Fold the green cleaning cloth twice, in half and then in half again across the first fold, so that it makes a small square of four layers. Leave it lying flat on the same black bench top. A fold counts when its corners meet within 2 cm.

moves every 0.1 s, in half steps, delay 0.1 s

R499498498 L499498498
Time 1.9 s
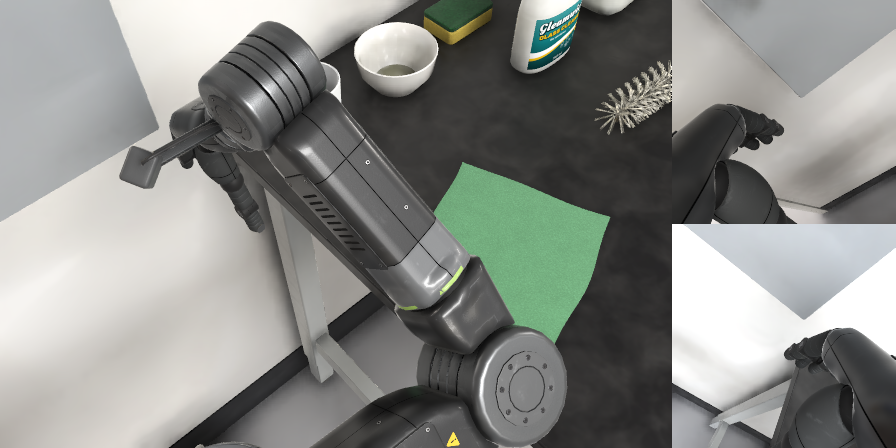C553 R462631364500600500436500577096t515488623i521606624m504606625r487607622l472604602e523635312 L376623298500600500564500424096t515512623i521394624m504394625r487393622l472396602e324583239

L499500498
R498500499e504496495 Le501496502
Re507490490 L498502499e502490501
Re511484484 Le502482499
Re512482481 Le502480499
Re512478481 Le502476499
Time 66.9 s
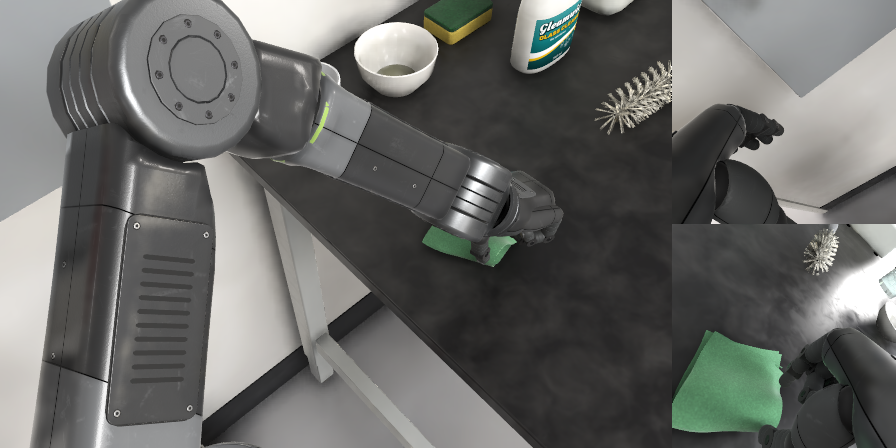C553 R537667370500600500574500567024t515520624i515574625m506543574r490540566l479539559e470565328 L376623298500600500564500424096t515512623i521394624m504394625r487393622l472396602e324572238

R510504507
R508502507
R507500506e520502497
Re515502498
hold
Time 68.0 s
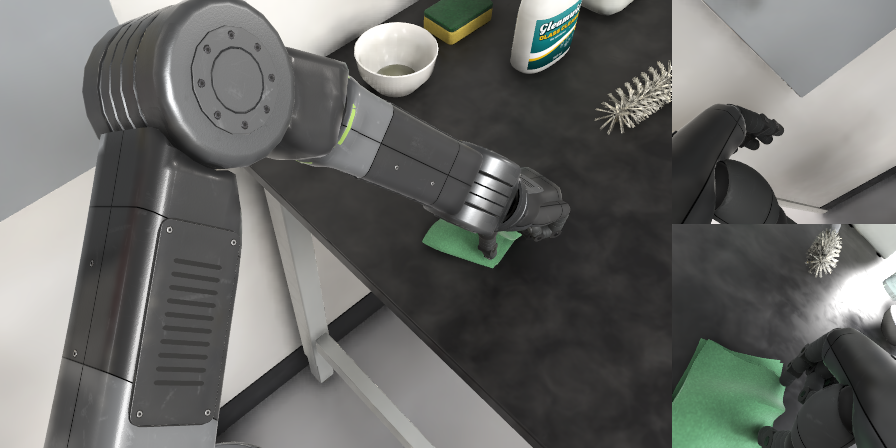C553 R540669373500600500574500567029t515517624i515577625m506543574r490540566l479539559e474566328 L376623298500600500564500424096t515512623i521394624m504394625r487393622l472396602e324572238

R503498505500492500500t500491500
R501498504500492500500t500494500
R501498504500492500500
R503498505500494500500
R503492503
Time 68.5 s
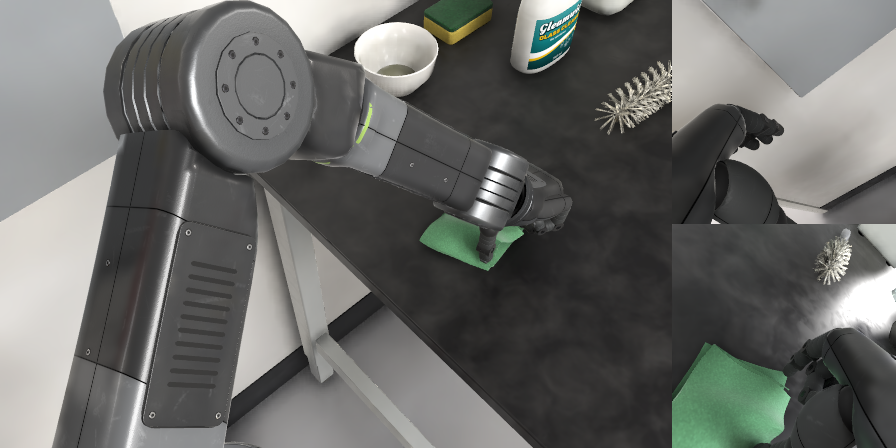C553 R541670375500600500569500572047t515504624i515587625m506543574r490540566l479539559e477567328 L376623298500600500564500424096t515512623i521394624m504394625r487393622l472396602e324572238

R504482501e513490491
R502468501t501501500e511478484
R501454498502498499500t500502500e506470479
R494446486500492500500t500503500e499464477
R490446470497486503500t500502500e492464477
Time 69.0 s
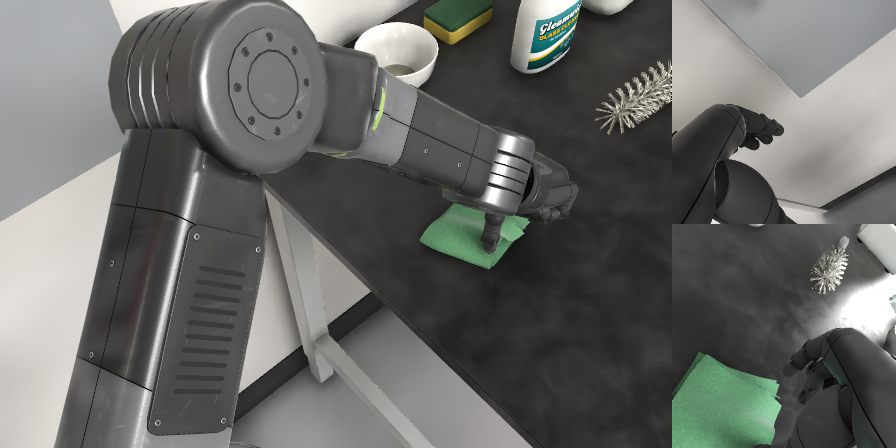C553 R541665376500600500568500573047t515504624i515587625m506543574r490541566l479539559e479563325 L376623298500600500564500424096t515512623i521394624m504394625r487393622l472396602e324572238

R487454459494480505500e497464474
R487470452492478506500e505470475
R491484466494484505500e507482483
R496492484
hold
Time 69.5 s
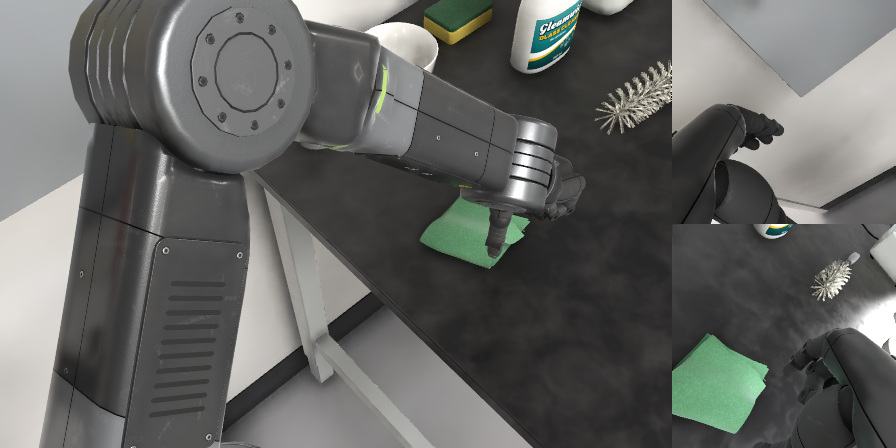C553 R539656367497600496557505582045t515505624i515587625m506543574r490541566l479539559e478555319 L376623298500600500564500424096t515512623i521394624m504394625r487393622l472396602e324572238

hold
hold
hold
hold
R486510504498506501500t500503500i500497500
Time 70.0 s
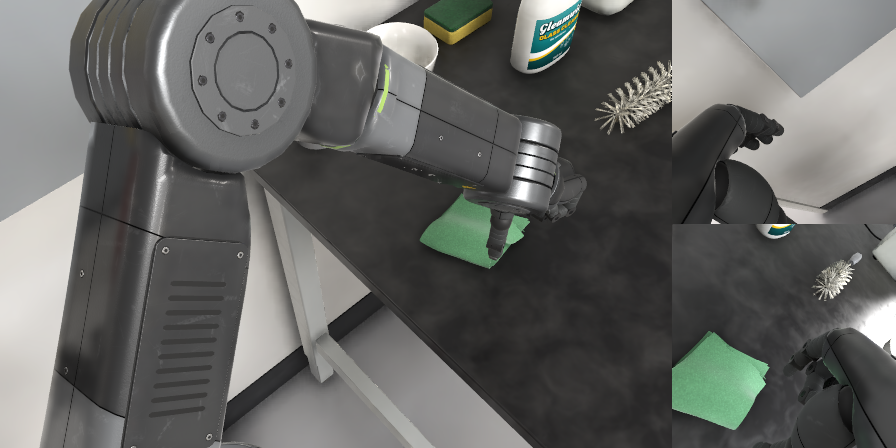C553 R539656367497600496557505582045t515505624i515587625m506543574r490541566l479539559e478555319 L376623298500600500564500424096t515512623i521394624m504394625r487393622l472396602e324572238

R474522511495512503500t500508500i500491500
R473536515493516504500t500511500i500489500
R480540511494516505500t501511499i501490499m500500499r500500499
R494538507t500499500i500499500m499500500r500499500
R502528507t500501500i499500500
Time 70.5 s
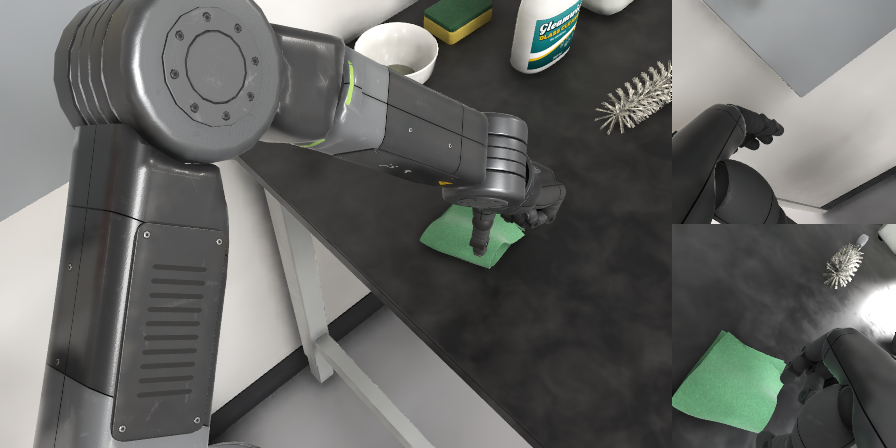C553 R535662369494600492564510576029t515516624i515576625m506543574r490541566l479539559e473560325 L376623298500600500564500424096t515512623i521394624m504394625r487393622l472396602e324572238

R510518509500502500500t500511498i501487498m500500499r500500499l500500499
R511510512t502527494i503473493m501500497r500500497l500500498
R511506514t500503500i500499500m501500500r500501500l500500501
R509506513t499489502i498514503m500500502
R507508506r500500502
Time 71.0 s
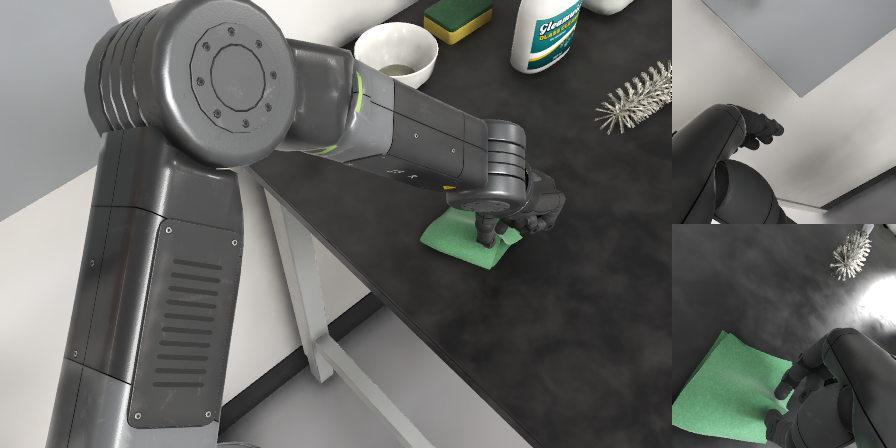C553 R537667372493599492566511575004t516533621i517559622m507543572r490540564l479539558e474566328 L376623298500600500564500424096t515512623i521394624m504394625r487393622l472396602e324572238

R502510501
Ri500502500
hold
hold
hold
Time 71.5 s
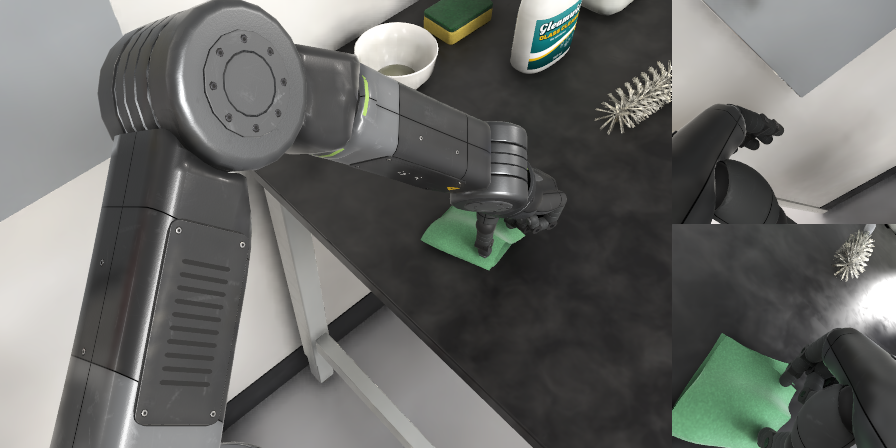C553 R537669373493599492566510575027t515517624i515575625m506543574r490540566l479539560e476567329 L376623298500600500564500424096t515512623i521394624m504394625r487393622l472396602e324572238

Ri500502500
R500500500505498497500
R498500499511498493500e528482483
R495504494511500491500
R497504491509502492500
R498502493506500493500e487508509
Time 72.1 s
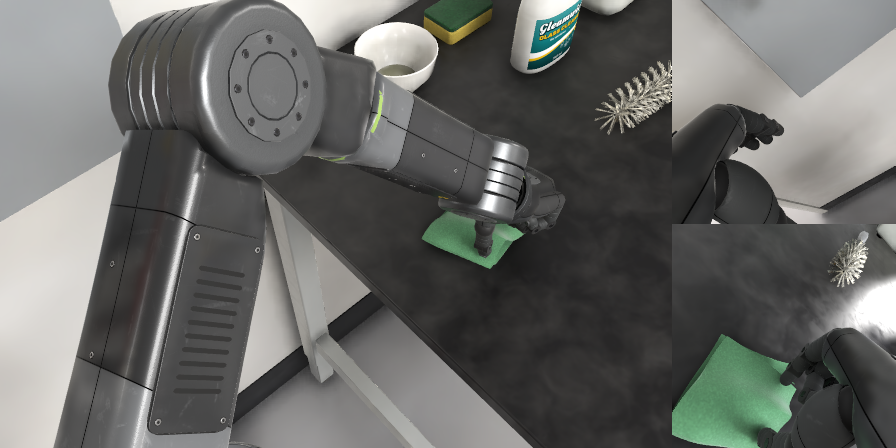C553 R537669374497600498566503575028t515517624i515577625m506543574r490540566l479539560e478565327 L376623298500600500564500424096t515512623i521394624m504394625r487393622l472396602e324572238

hold
hold
hold
hold
Ri506511500
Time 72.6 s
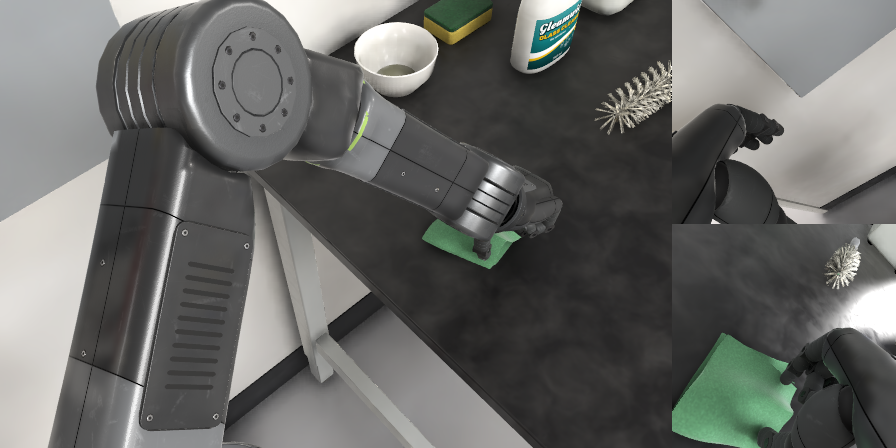C553 R537670373500600500566500575028t515517624i515577625m506543574r490540566l479539560e477565327 L376623298500600500564500424096t515512623i521394624m504394625r487393622l472396602e324572238

hold
hold
hold
hold
hold
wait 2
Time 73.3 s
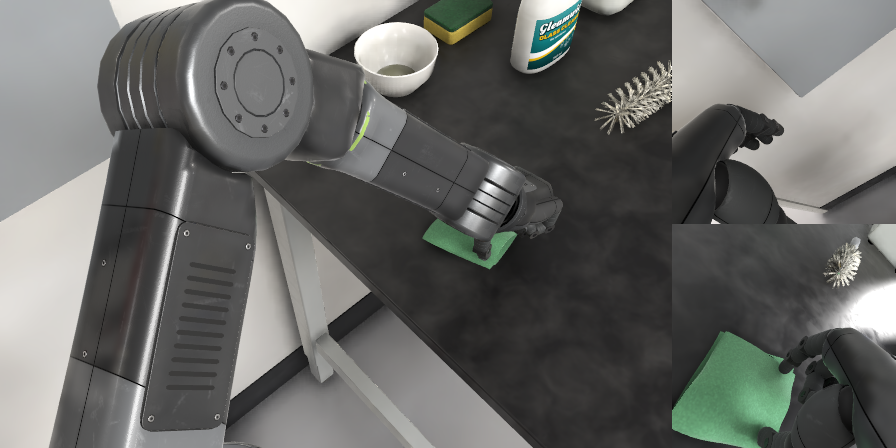C553 R537670373500600500566500575033t515518624i521587625m506543574r490540566l479539560e477565327 L376623298500600500564500424096t515512623i521394624m504394625r487393622l472396602e324572238

hold
Ri500505500
hold
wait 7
R499494498
R499488498
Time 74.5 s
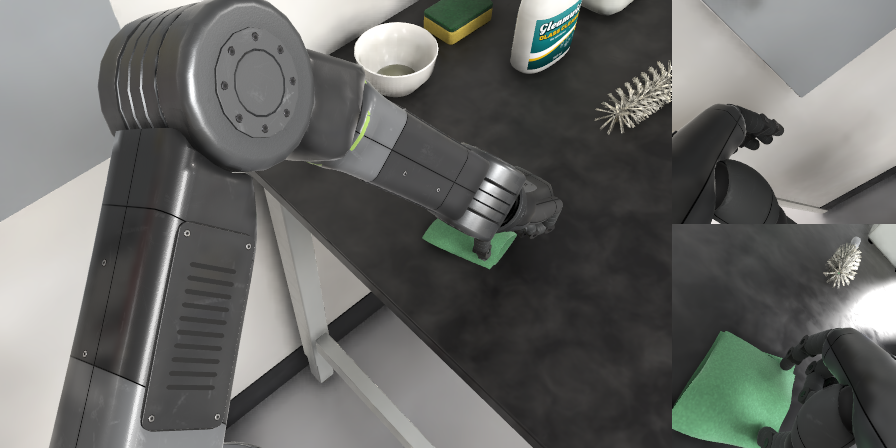C553 R537670373500600500566500575035t515518624i521592625m506543574r490540566l479539560e477565327 L376623298500600500564500424096t515512623i521394624m504394625r487393622l472396602e324572238

R498480499
R500472500498498499500e513478483
R503464497495488503500e523476478
R510464495491474503500e519486485
R519470487488466507500
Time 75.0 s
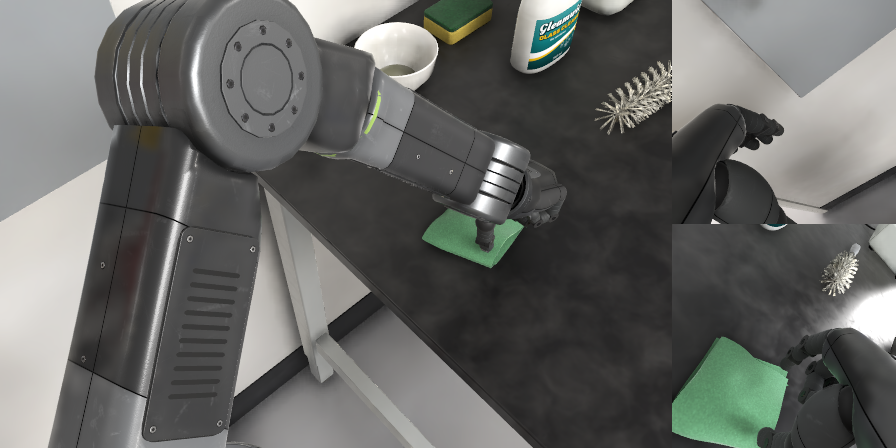C553 R538664373499600498562502578036t515517624i521592625m506543574r490540566l479539560e479561324 L376623298500600500564500424096t515512623i521394624m504394625r487393622l472396602e324572238

R524476482486466506500
R530482477486466506500
R530486477486466506500
R530494477486466506500
R527498481486468506500
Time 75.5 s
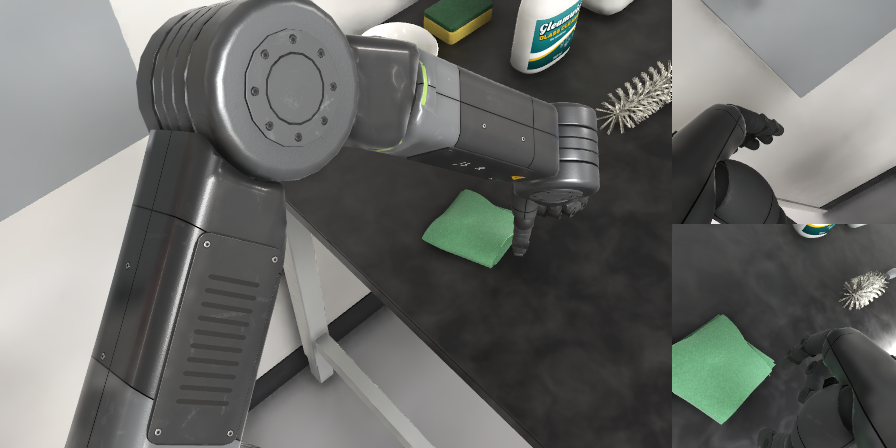C553 R544660368496599485537515592036t515517624i521592625m506543574r490540566l479539560e483562323 L376623298500600500564500424096t515512623i521394624m504394625r487393622l472396602e324572238

R519502485488472505500
R512504489491476503500
R506504493493482504500e525516499
R503504497495486503500
R501502498498492501500
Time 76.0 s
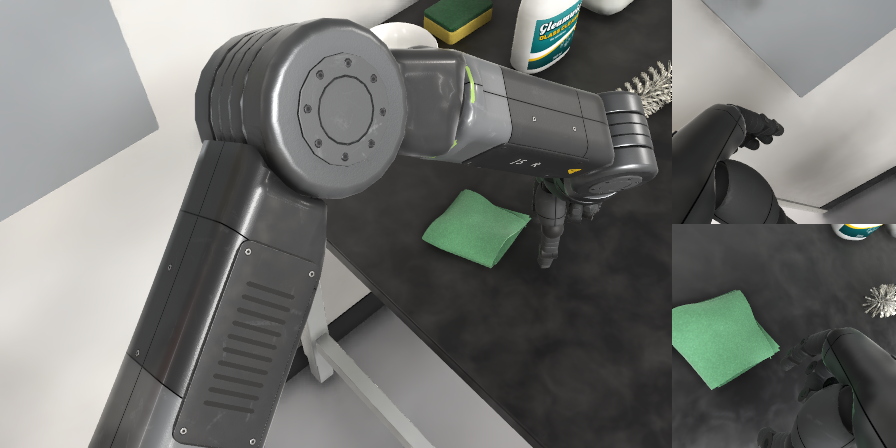C553 R548661365496597476516525596036t515517624i521592625m506543574r490540566l479539560e490567324 L376623298500600500564500424096t515512623i521394624m504394625r487393622l472396602e324572238

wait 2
R498496499500500500500
hold
R492498498502506501500
R483502495504518499500
R475504493507530498500
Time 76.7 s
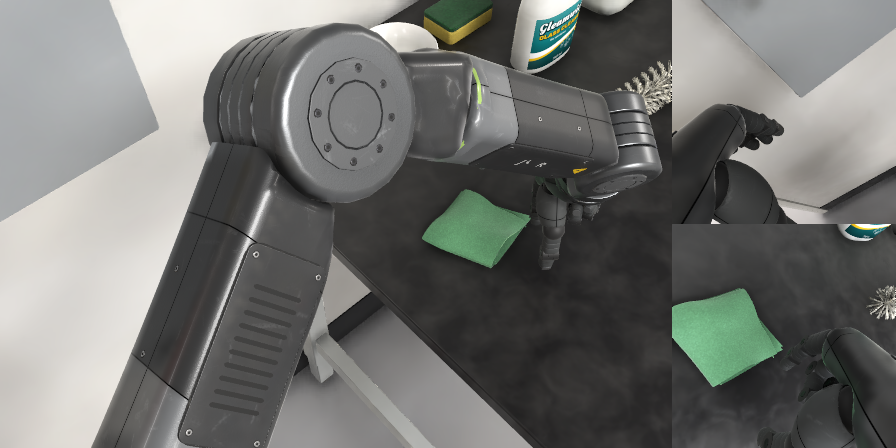C553 R548662365495597475516525595036t515517624i521592625m506543574r490540566l479539560e491568324 L376623298500600500564500424096t515512623i521394624m504394625r487393622l472396602e324572238

R474508490507536496500
R477512493509538497500
R483518495509534497500
R490522497507526498500
R494526500e510506501
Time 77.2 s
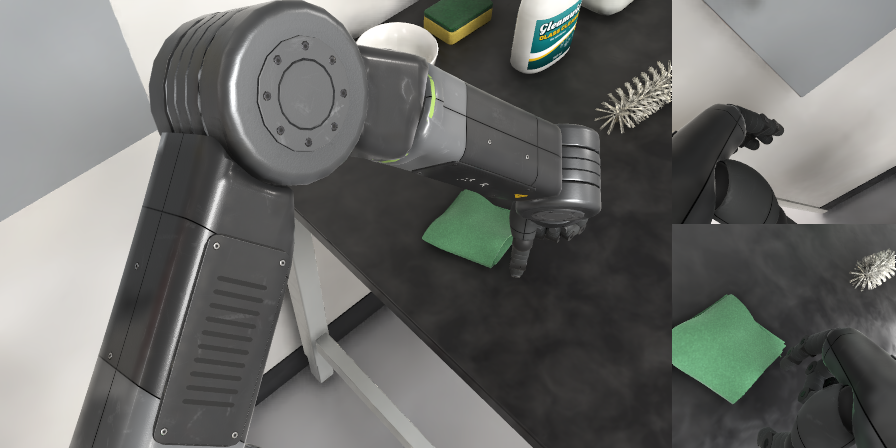C553 R543665364492598484543518588036t515517624i521592625m506543574r490540566l479539560e485564324 L376623298500600500564500424096t515512623i521394624m504394625r487393622l472396602e324572238

R496520501500504500500
R496510499
hold
hold
hold
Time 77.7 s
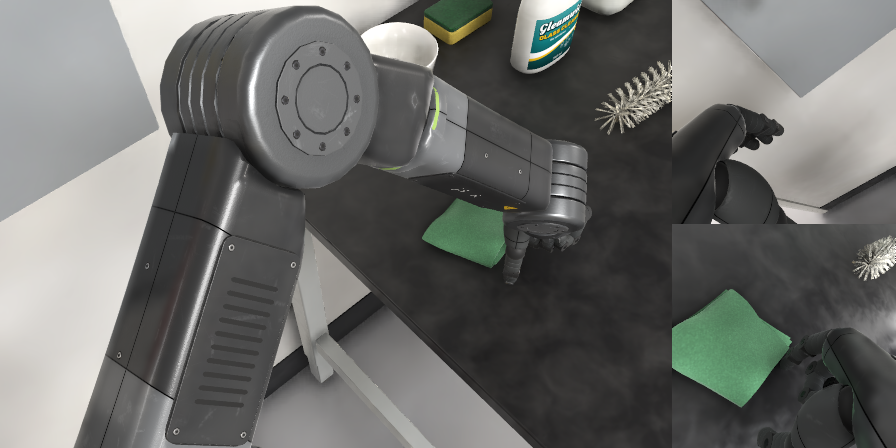C553 R542669365492598485546517587036t515517624i521592625m506543574r490540566l479539560e486565324 L376623298500600500564500424096t515512623i521394624m504394625r487393622l472396602e324572238

R499498504
R502498507
R503498509
R505498510
R505496510
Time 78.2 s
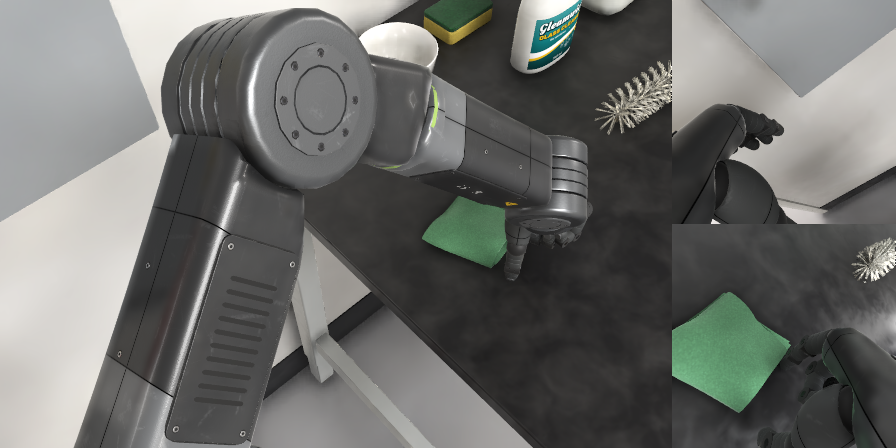C553 R543669366492598485546518587036t515517624i521592625m506543574r490540566l479539560e486566325 L376623298500600500564500424096t515512623i521394624m504394625r487393622l472396602e324572238

R506496508
R506496508
R505498506
hold
R500498500
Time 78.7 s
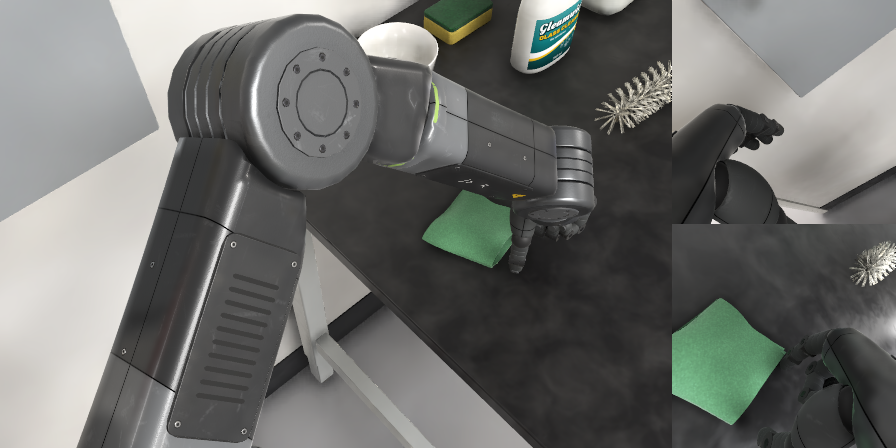C553 R544669368492598485546518587036t515517624i521592625m506543574r490540566l479539560e486568326 L376623298500600500564500424096t515512623i521394624m504394625r487393622l472396602e324572238

hold
hold
R501496502
R503496505
R505498506
R505498504
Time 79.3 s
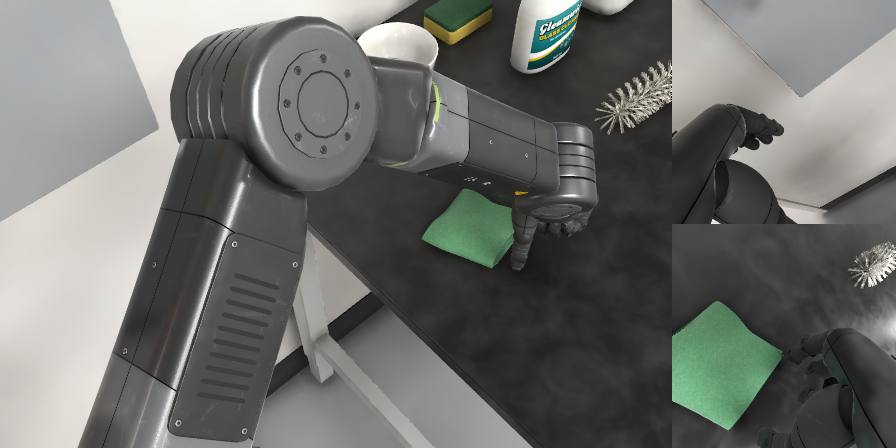C553 R545669369491598485546518587036t515517624i521592625m506543574r490540566l479539560e486569326 L376623298500600500564500424096t515512623i521394624m504394625r487393622l472396602e324572238

R507496498
R509492492
R514482481
R518468474
R515452463
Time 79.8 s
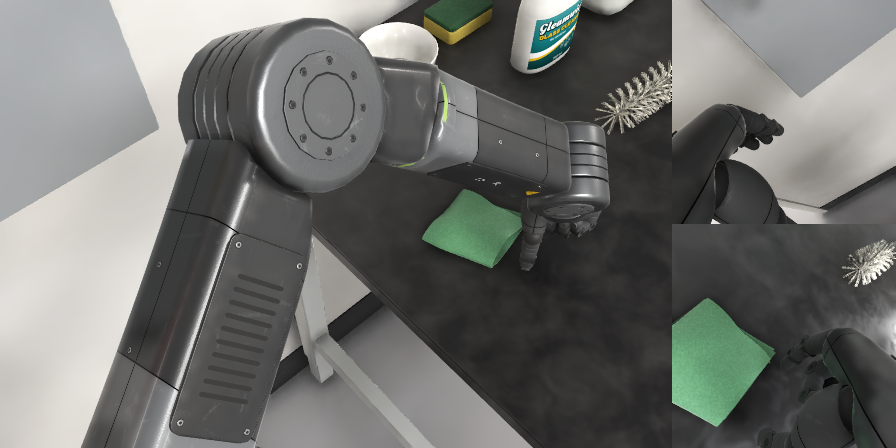C553 R548667368492598485546518587036t515517624i521592625m506543574r490540566l479539560e487569326 L376623298500600500564500424096t515512623i521394624m504394625r487393622l472396602e324572238

R506442458e494462479
R497448460
R493462467
R496482480
hold
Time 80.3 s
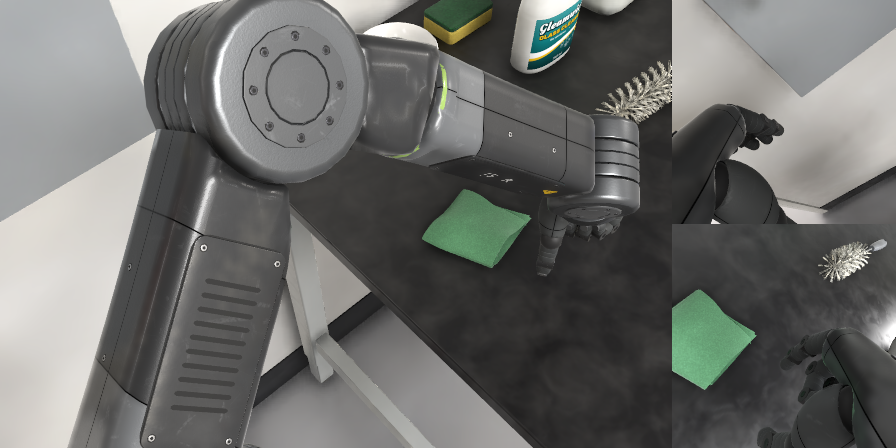C553 R548656359492599485546517587036t515517624i521592625m506543574r490540566l479539560e485560321 L376623298500600500564500424096t515512623i521394624m504394625r487393622l472396602e324572238

R498498499
hold
hold
hold
R485504510498510501500
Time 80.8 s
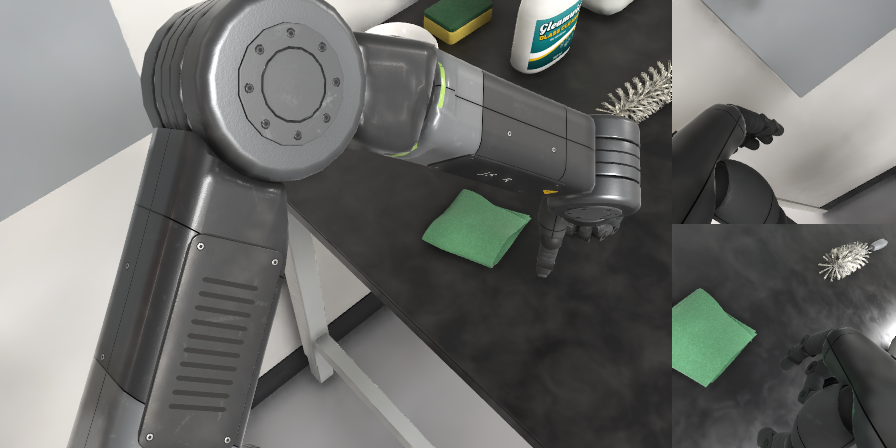C553 R548656359492598485546517587036t515517624i521592625m506543574r490540566l479539560e484560322 L376623298500600500564500424096t515512623i521394624m504394625r487393622l472396602e324572238

R470514523495522503500
R464522531494534505500
R466528530494538505500
R475532522495534503500
R480532517495526503500
